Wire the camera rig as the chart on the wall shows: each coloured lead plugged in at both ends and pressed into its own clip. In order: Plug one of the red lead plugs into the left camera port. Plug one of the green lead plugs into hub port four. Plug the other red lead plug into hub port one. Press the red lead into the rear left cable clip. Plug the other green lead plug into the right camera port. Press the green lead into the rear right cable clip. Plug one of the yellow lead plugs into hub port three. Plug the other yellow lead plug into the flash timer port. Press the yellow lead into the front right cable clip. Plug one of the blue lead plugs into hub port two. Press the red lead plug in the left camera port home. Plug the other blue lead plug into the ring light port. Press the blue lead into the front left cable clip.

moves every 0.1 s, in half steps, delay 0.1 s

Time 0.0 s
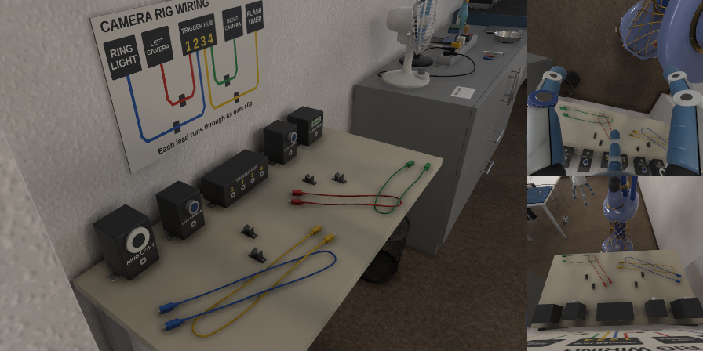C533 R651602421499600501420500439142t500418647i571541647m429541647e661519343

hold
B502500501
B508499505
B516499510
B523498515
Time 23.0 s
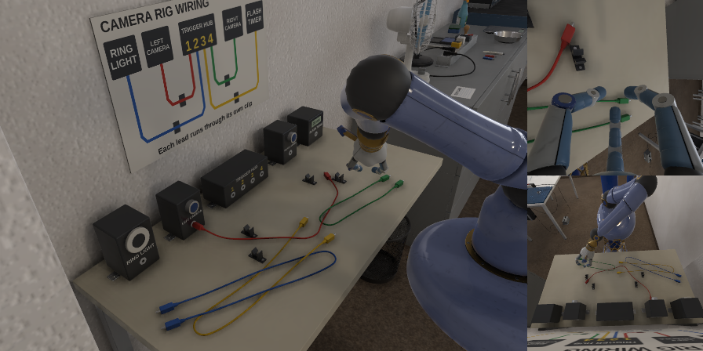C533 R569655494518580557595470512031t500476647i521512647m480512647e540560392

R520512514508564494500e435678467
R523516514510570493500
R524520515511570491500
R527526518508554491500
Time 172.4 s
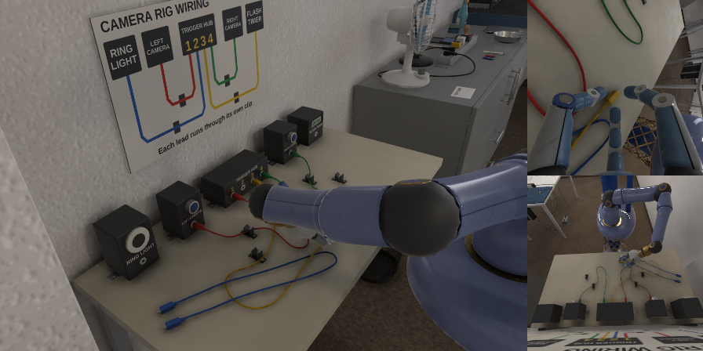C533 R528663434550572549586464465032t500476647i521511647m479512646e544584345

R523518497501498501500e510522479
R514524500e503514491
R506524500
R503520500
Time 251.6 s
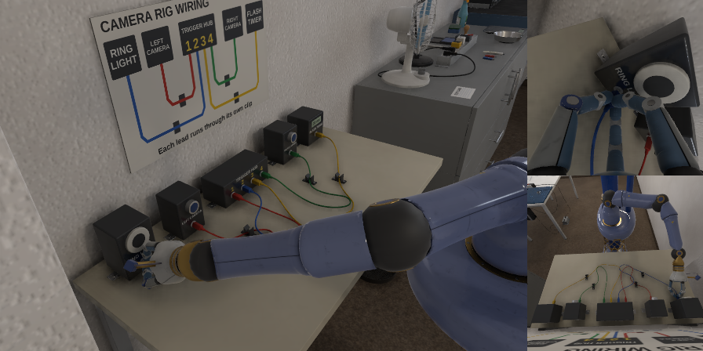C533 R429663411435554554534458584004t500488644i503501639m488508645e539595350

R499500501t499512494
R506500497
R513500493
R517500488t499510495i498498499m511488493
R514500489t499508496i501500501m508490495
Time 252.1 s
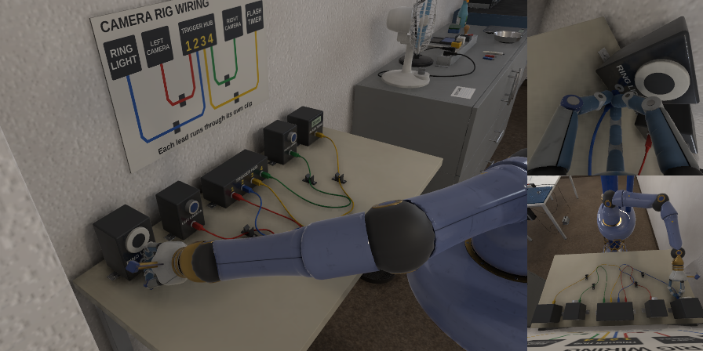C533 R431663410435554554534458584004t500488644i502501639m488508645e539595349

R508500494t499508496
Rt499508496m508490494
Rt499508496
Rt499504498i506503503m503493497
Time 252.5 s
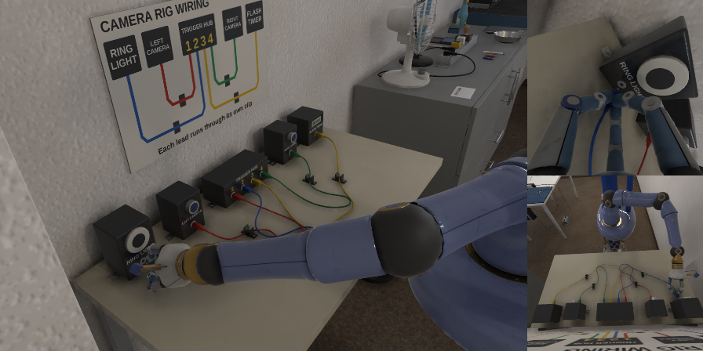C533 R432663409435554554534458584005t500488644i503501640m488508645e541595347

Rm503494497
Ri504503502m504494497
Ri500501501
hold
hold
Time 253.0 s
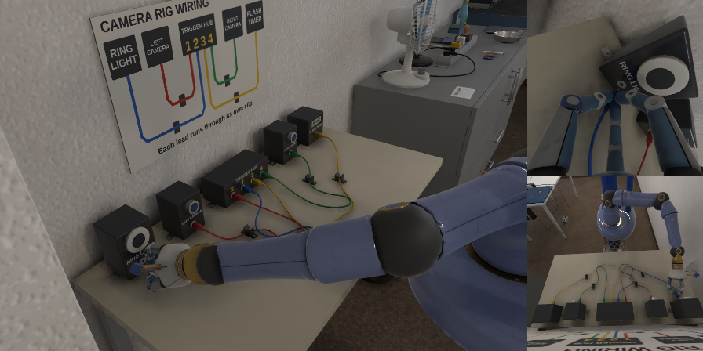C533 R432663409435554554535458584009t500488645i508504643m487508645e541595347

R494500503
R490498507
R489498509
R490498507
R492500506
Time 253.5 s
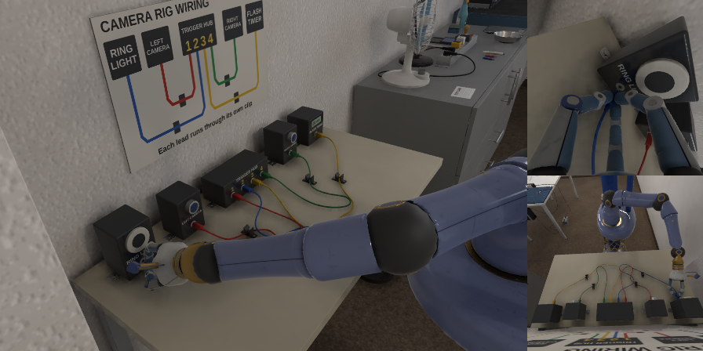C533 R431663410435554554535458584008t500488645i507504643m487508645e540595348

R493500504
R496500504
R496502504t499506497i498499498m507493495
R496502504t499507496i496498497m509491494
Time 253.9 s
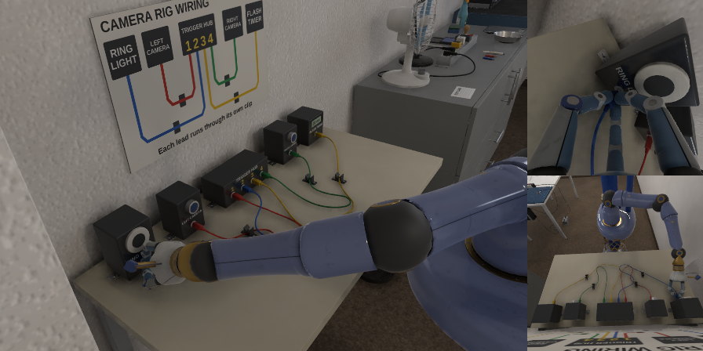C533 R430663411435554554535458584008t500488644i507504643m487508645e539595350

Rt499508496i495497496m510490494
Rt499510495i494496496m512489493
Rt499511495i494496496m513488492
Rt499511494i494496496m514487491
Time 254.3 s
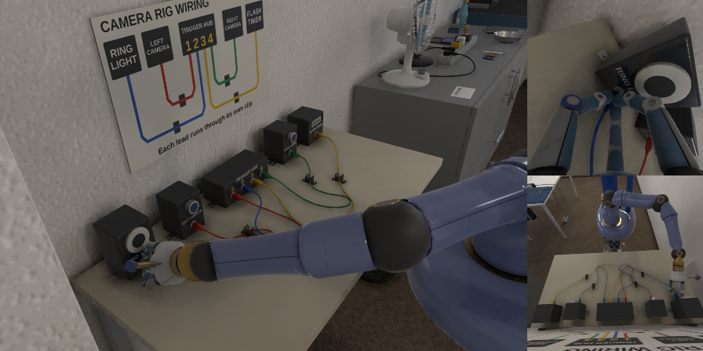C533 R429663411435554554535458584005t500488644i504502640m487508645e539596350

Rt499512494
Rt499514492i491495494m517486488
Rt499520487i485492488m524482481
R497504503t499521487i484491487m525482480
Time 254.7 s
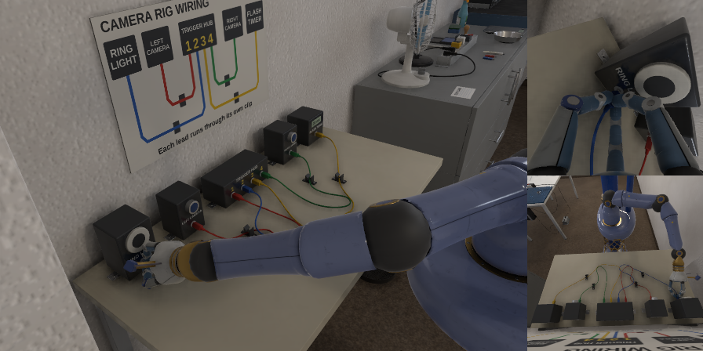C533 R429663411435554554535458584004t500488644i503502640m488508645e539596350

R496506504t499520487
R493506507t499520487
R490504510t499520487
R487506510t499520487
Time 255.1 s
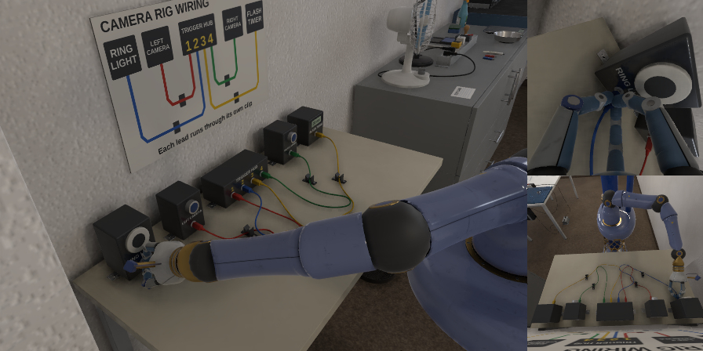C533 R429663411435554554535458584003t500489644i503502639m488508645e538596351

R489506511e489500520
R489506511e490500518
hold
hold
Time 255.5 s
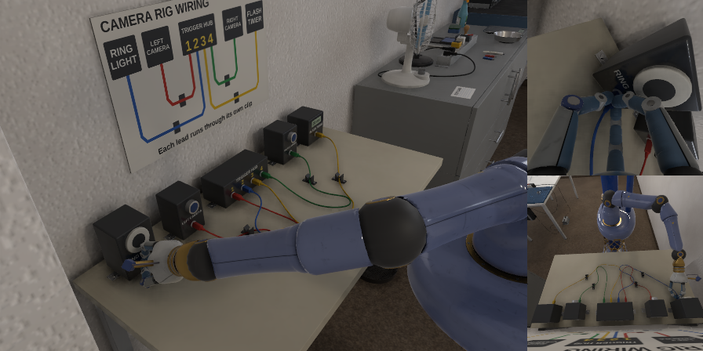C533 R428663412435554554535458584003t500489644i502502639m488508645e538596352

R496506504
R500504503
R500504503
hold
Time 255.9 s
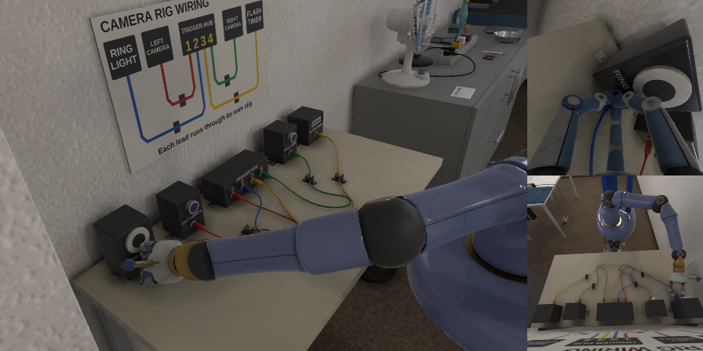C533 R428663412435554554535458584003t500489644i503502639m488508645e538596352

hold
Rt499510494i492495494m513490491
R499506501t500499500i499500500m501500500
Ri501500500m499500500
R500506503t500499500i502501500m499500500
R506508500t500499500m498500500
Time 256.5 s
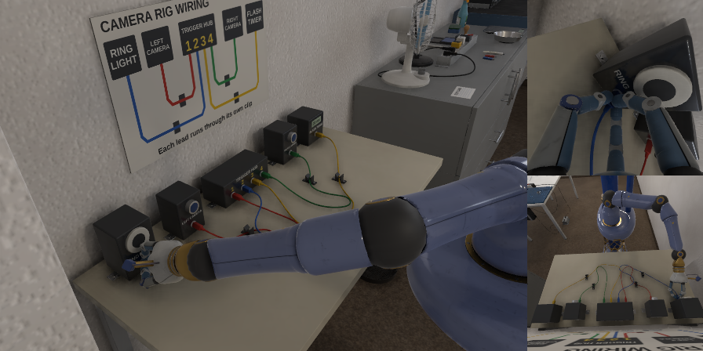C533 R428663412435554554535458584006t500487644i503502640m487510645e538596352

R511510494t500498500i503502501m498501500
R517510491501498499500t500493501i510506504m494502501
R518510490503498500500t500490502i513508505m494502501
R518510490501498501500t500492502i514509505
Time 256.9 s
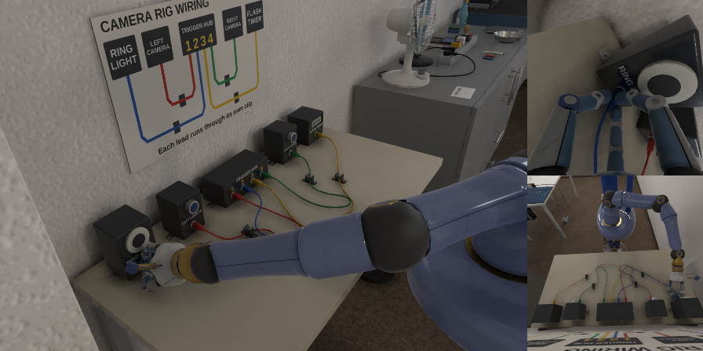C533 R430665411435554554534457584014t500484644i509505642m485511645e539596350

R515508490t500496501i508505503
R507506496i503502501
R500506500
Ri499499500
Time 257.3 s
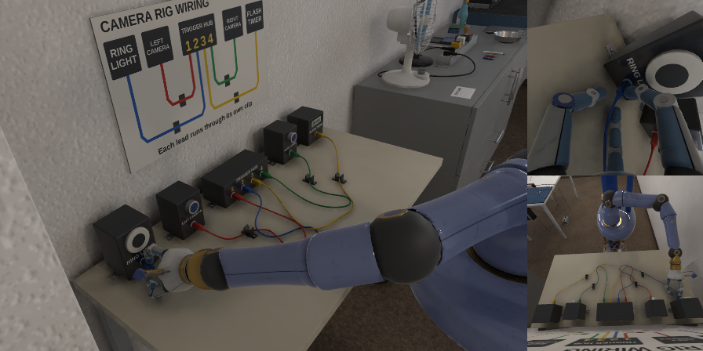C533 R433666409434553553533457584031t500477646i521512646m480512646e541597346

hold
hold
R499500501t500504500i496498500m503497500
Ri499499500
R497500503t500504500i501500500m503498500
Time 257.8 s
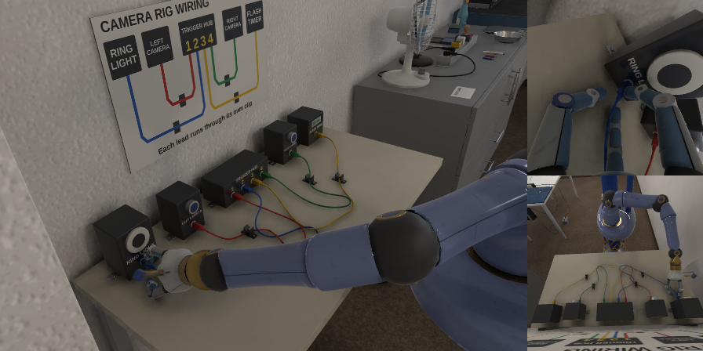C533 R432667409434553554533457584030t500477646i520512646m481512646e541598347

Rt500504500m504498500
Rt500504500m504498500
Rt500504500
R499496501t500504500m504498500
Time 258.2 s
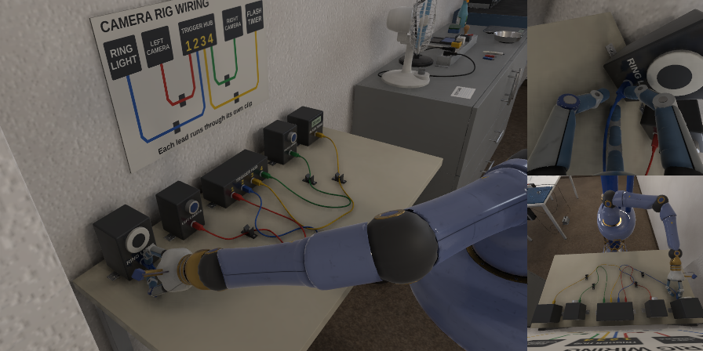C533 R432667409434553554533457584023t500483646i521512646m485509646e540598347

R497494503t500504500m504498500
R494496503t500504500m504498500
R493498504t500504500m504498500
R493500507t500504500m504498500
